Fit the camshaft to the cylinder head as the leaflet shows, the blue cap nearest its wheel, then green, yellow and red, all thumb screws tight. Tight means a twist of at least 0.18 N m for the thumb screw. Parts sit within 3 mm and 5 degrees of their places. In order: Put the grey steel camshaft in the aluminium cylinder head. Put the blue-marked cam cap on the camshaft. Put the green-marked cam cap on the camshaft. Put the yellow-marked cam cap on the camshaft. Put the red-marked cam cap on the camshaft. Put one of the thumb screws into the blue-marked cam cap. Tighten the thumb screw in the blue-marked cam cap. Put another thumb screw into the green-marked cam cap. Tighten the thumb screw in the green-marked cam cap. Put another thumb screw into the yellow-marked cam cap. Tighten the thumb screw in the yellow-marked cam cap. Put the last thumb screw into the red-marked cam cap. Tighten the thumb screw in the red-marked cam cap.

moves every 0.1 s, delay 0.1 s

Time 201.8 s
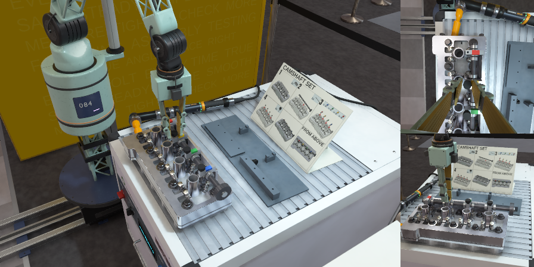C539 R475701502500600500591500542032e428516544

R500500500500500500500
R500500500500500500468
hold
hold
hold
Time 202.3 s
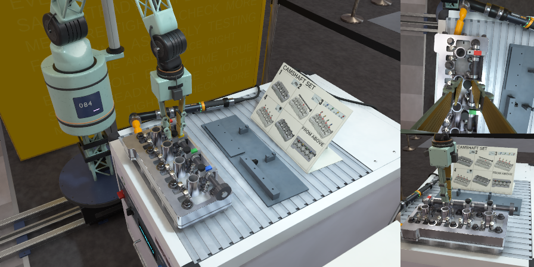C539 R475701502500600500590500544031e428516544

hold
hold
R500499500500507500500
R500499500500522500500
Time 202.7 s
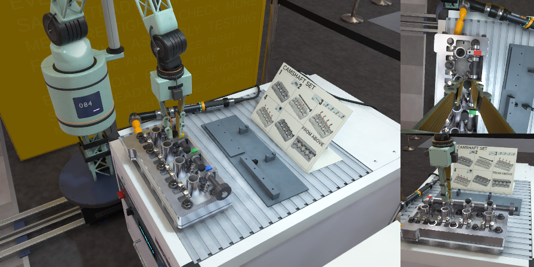C539 R475701502500600500590500544024e428516544

R500499500500536500500
R500499500500542500500
R500499500500542500500
R500499500500542500500
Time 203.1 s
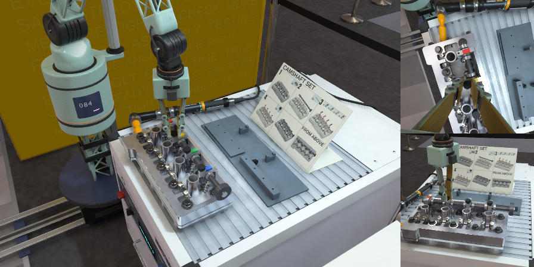C539 R475701502500600500600500510024e428516544

R500499500500543500500
R500499500500543500500
R499499500500542500500
R499499500500542500500
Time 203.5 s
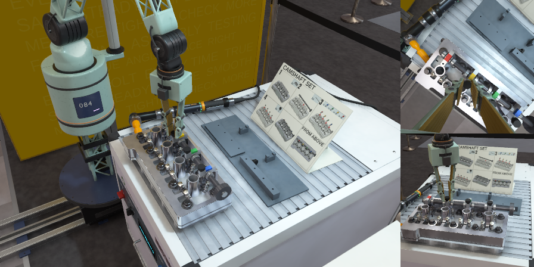C539 R475701502500600500587500451024e428516544

R499499500500542500500
R500499500500542500500
R500499500500542500500
R500499500500543500500
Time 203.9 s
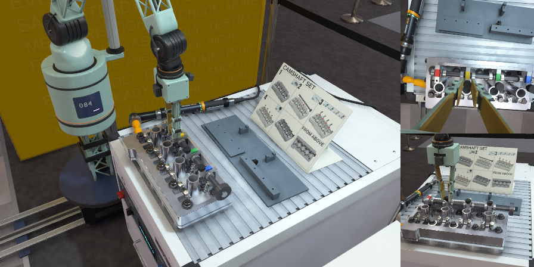C539 R475701502500600500537500407024e428516544

R499499500500543500500
R499499500500542500500
R499499500500542500500
R499499501500543500500
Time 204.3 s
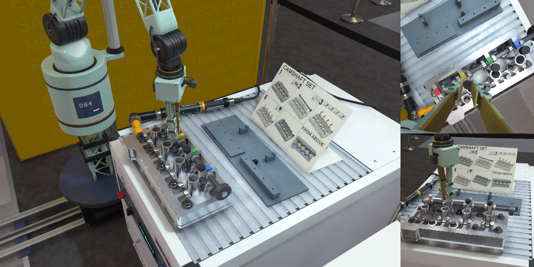C539 R475701502500600500476500403024e428516544

R500499501500543500500
R499499501500542500500
R499499500500542500500
R499500500500542500500
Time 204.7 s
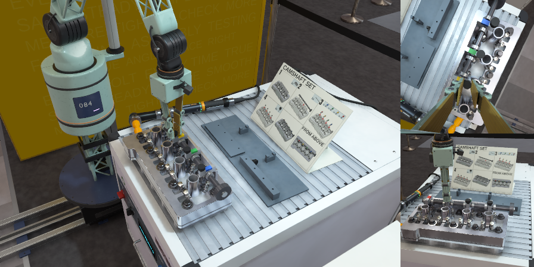C539 R475701502500600500425500434024e428516544

R500500500500543500500
R500500501500543500500
R500501501500542500500
R499501500500542500500
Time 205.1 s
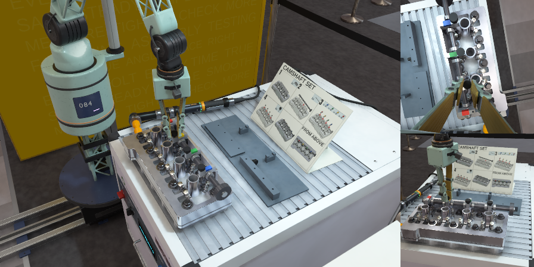C539 R475701502500600499401500490024e428516544

R499501500500542500500
R499502500500542500500
R500502501500542500500
R500503501500543500500
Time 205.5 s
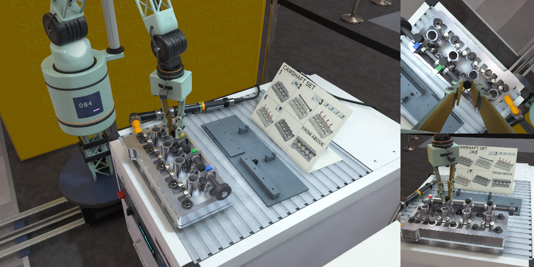C539 R475701502500600499412500548024e428516544

R500503500500543499500
R499503500500542499500
R499503500500542500500
R500503500500542500500
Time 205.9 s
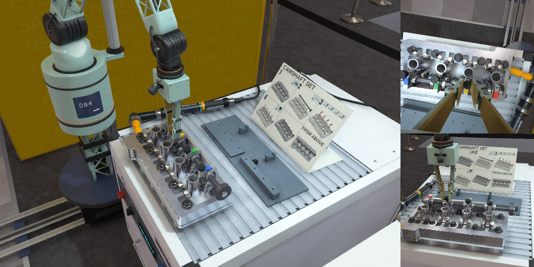C539 R475701502500600500456500590024e428516544

R500503500500542500500
R500503500500543499500
R500503500500543500500
R500503500500541500500
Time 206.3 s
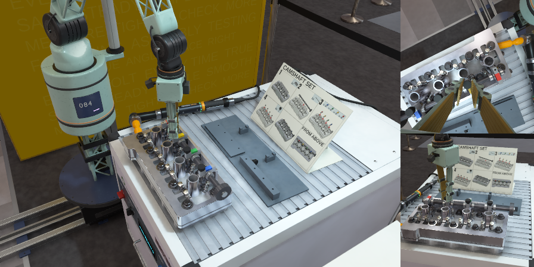C539 R475701502500600500515500599024e428516544

R500503500500527500500
hold
hold
hold
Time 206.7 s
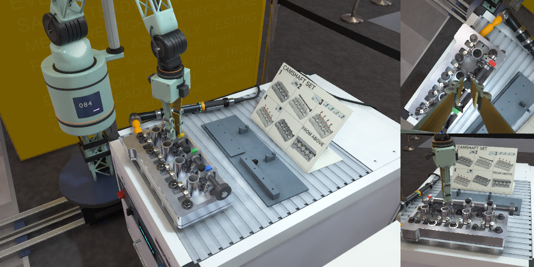C539 R475701502500600500552500585024e429516544

R500503500500500500510
R500503500500500500508
hold
hold
R500499500500492500500
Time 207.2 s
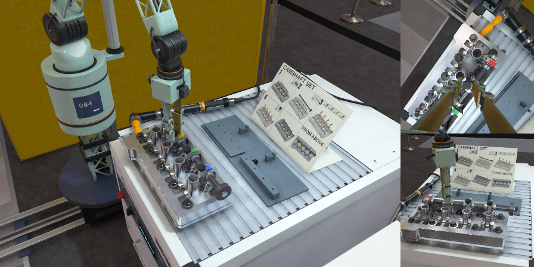C539 R475702502500600500553500585033e429517544

R500499500500476500500
R500500500500463500500
R500500500500457500500
R500500500500457500500
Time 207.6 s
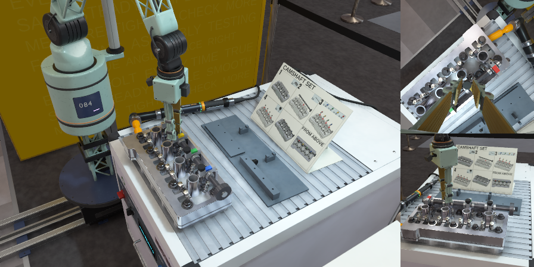C539 R475702502500600500526500597032e429517544

R500499500500457500500
R500499500500458500500
R500500500500458500500
R500500500500458500500
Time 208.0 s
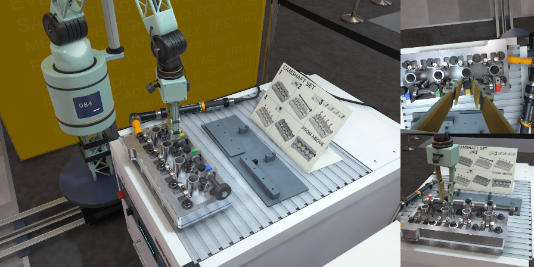C539 R475701502500600499472500596032e429516544

R500500500500457500500
R500500500500457501500
R500500500500458501500
R500500500500458500500
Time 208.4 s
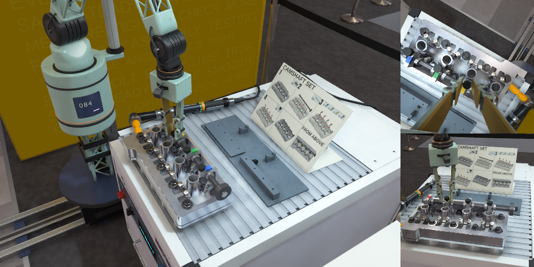C539 R475701502500600500417500556032e429516544

R500499500500458500500
R500499500500458500500
R500500500500458500500
R500500500500458500500
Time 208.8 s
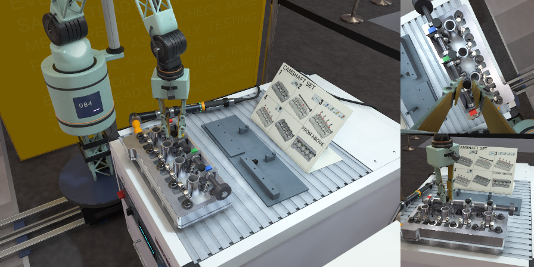C539 R475701502500600500400500499032e428516544

R500500500500457500500
R500499500500457501500
R500500500500458501500
R500500500500458500500
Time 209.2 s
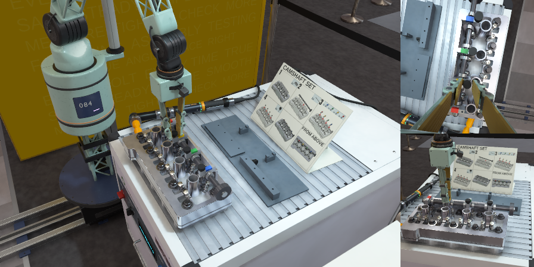C539 R475701502500600500419500442032e428516544

R500500500500458500500
R500499500500458500500
R500500500500458500500
R500500500500458500500
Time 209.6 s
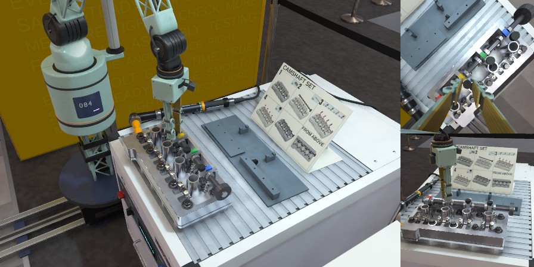C539 R475701502500600500466500406032e428516544

R500500500500458500500
R500500500500457500500
R500500500500457500500
R500499500500458500500
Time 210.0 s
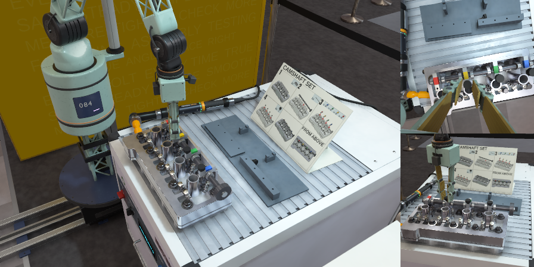C539 R475701502500600500527500404032e428516544

R500499500500458500500
R500500500500458500500
R500500500500458500500
R500500500500458500500
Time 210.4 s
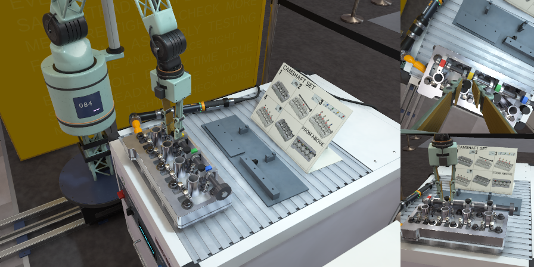C539 R475701502500600500572500431032e428516544

R500499500499458500500
R500500500499457500500
R500500500500457501500
R500500500500458501500
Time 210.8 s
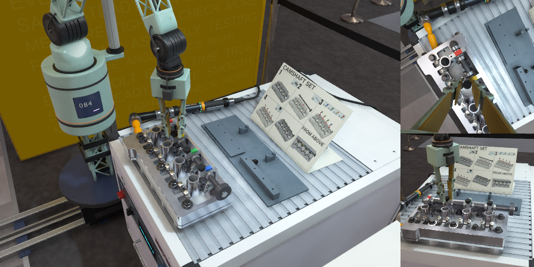C539 R475701502500600499600500492032e428516545

R500500500500461500500
R499499500500475500500
R500500500500490500500
hold
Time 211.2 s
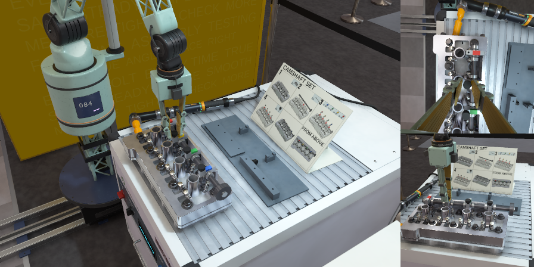C539 R475701502500600499590500543032e428516545

R500500500500500500468
hold
hold
hold
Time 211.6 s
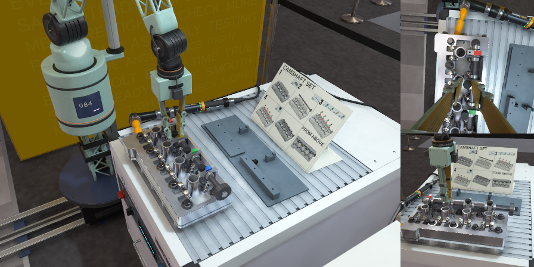C539 R475701502500600500590500544032e428516545

hold
hold
R500500500500503500500
R500500500500517500500
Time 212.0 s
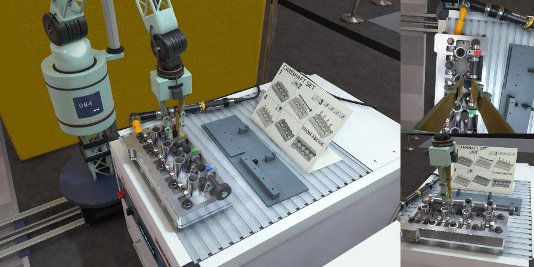C539 R475701502500600500590500544024e428516545

R500500500500533500500
R500500500500541500500
R500500500500543500500
R500500500500543500500
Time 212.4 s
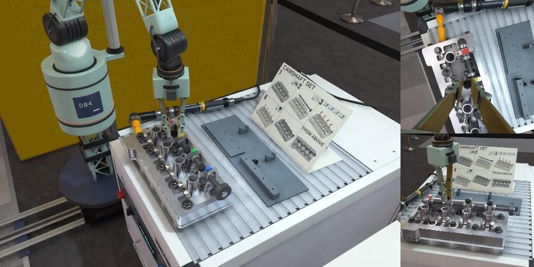C539 R475701502500600500600500499024e428516545

R499500500500542500500
R499500500500542500500
R499500500500542500500
R500500500500542500500
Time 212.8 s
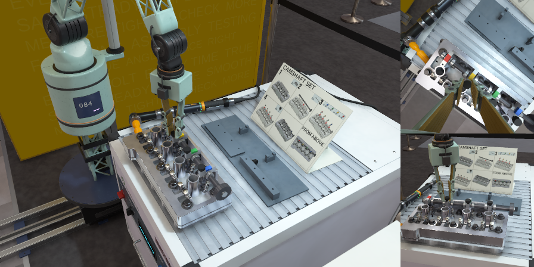C539 R475701502500600500581500442024e428516544

R500500500500542500500
R499500500500543500500
R499500500500543499500
R499500500500542500500
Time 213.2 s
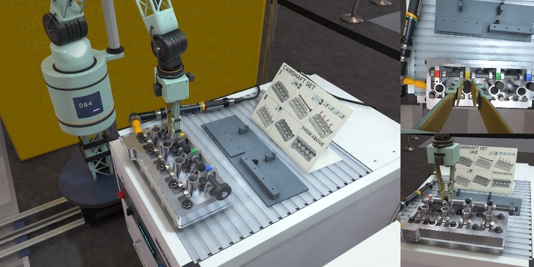C539 R475701502500600500541500409024e428516544

R499500500499542500500
R500500500500542501500
R499500501500543500500
R500500500500543500500
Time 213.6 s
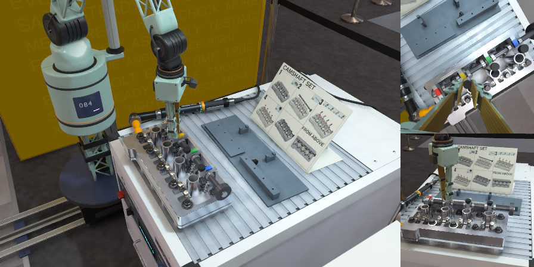C539 R475701502500600500474500404024e428516544

R499500500500542500500
R499500500500542500500
R499500501500542500500
R500500501500543500500
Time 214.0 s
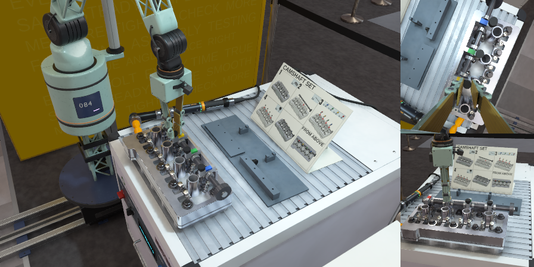C539 R475701502500600499423500436024e428516545

R500501500501543500500
R499501500500542500500
R499501500500542500500
R500502501500542500500
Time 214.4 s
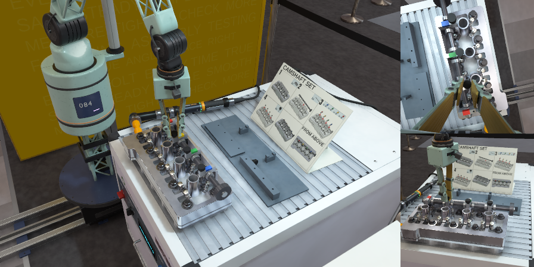C539 R475701502500600500401500484024e428516544

R500502500500542499500
R500503500500542499500
R499503500500543500500
R500503500500543500500
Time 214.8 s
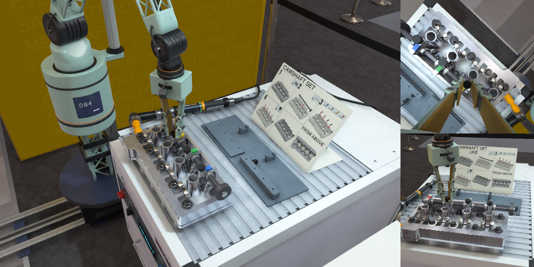C539 R475701502500600499410500544024e428516545

R500504501500543499500
R500504500500542499500
R500504500500542499500
R500504500500542500500
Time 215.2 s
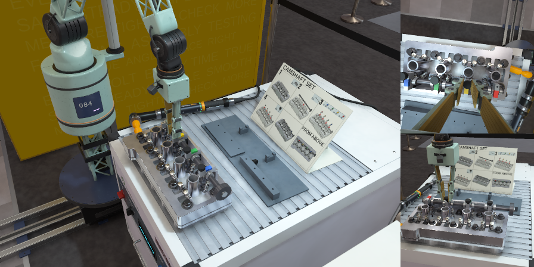C539 R475701502500600500458500591024e428516544

R500504500500542500500
R500504500500543500500
R500504500500543500500
R500504500500542500500
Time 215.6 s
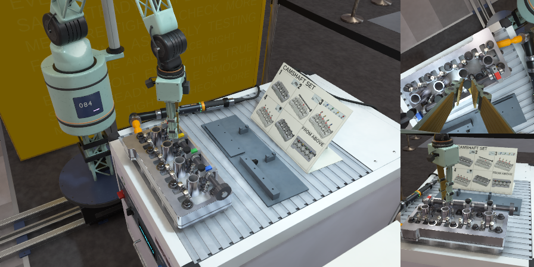C539 R475701502500600500518500598024e428516544

R500504500500531500500
R500504500500515500500
R500504500500504500500
hold
